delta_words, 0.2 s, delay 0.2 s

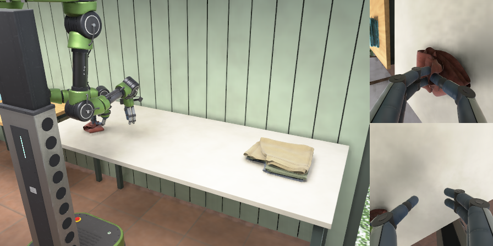R -332 720 1756, 0 100 0, 46 0 -89, 50, tips 0 -34 146, 12 33 147, -12 33 147. L -581 806 1920, -58 75 32, 69 66 -30, 0, tips 0 5 141, 12 -8 145, -12 -9 145. Base. Camera 856, -1 39 92, 100 2 0

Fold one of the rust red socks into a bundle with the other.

R right 0 open 1t500501500i500500500m500500500 L right 6 near 2 tipnear 6 ccw 1 tipright 6 open 27t500516505i500488502m500488502 B500500500
